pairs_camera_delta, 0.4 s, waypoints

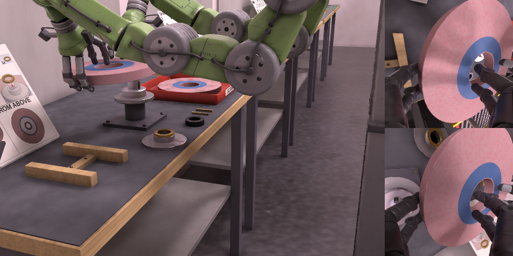R -192 -193 1278, -18 97 -19, -32 -24 -92, 80, tips 18 -48 146, 18 48 147, -18 48 147, -18 -48 147. L -254 -140 1134, 21 64 74, 29 -76 57, 80, tips 18 48 147, 18 -48 146, -18 -48 147, -18 48 147. Base. Camera 439, -2 -95 -33

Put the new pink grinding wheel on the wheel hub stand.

R: position x=+0 y=-4 z=-6 rotation rx=+0.0 ry=+0.0 rz=+0.1 grip=-14 thumb thumb_x=+1 thumb_y=+15 thumb_z=+0 index index_x=+0 index_y=+0 index_z=+0 middle middle_x=+0 middle_y=+0 middle_z=+0 ring ring_x=+0 ring_y=+4 ring_z=+0 | L: position x=+3 y=-8 z=+1 rotation rx=+0.2 ry=+0.2 rz=+0.4 grip=-16 thumb thumb_x=+0 thumb_y=+0 thumb_z=+0 index index_x=+0 index_y=+22 index_z=-2 middle middle_x=+0 middle_y=+9 middle_z=+0 ring ring_x=+0 ring_y=-1 ring_z=+0 | base forward=+0 left=-14 turn_left=+0.0
